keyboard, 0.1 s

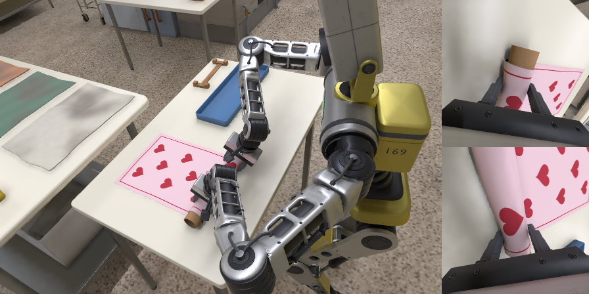R -61 816 719, -39 89 23, -77 -45 45, 51. L -158 816 557, -39 89 23, -77 -45 45, 51. Base. Camera 1668, -9 71 70, 99 13 0

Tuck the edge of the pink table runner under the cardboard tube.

R> x4 L> x4
